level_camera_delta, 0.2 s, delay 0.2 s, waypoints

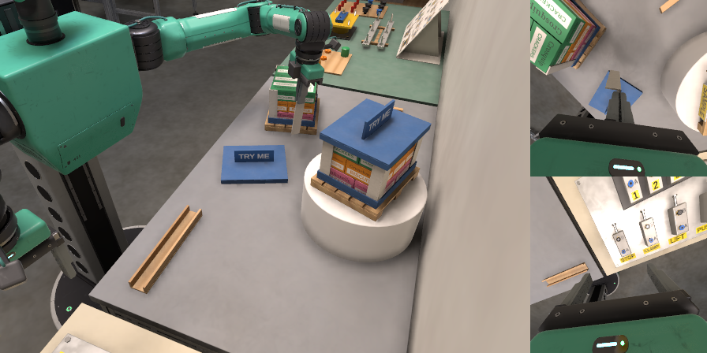R -323 484 298, 0 100 0, -57 0 -82, 103. L 101 563 980, -9 99 6, 40 9 -91, 2. Base. Camera 778, 0 66 75, 100 0 0

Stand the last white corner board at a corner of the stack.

R500500499500500500500 L552501577501543501498 B500499500
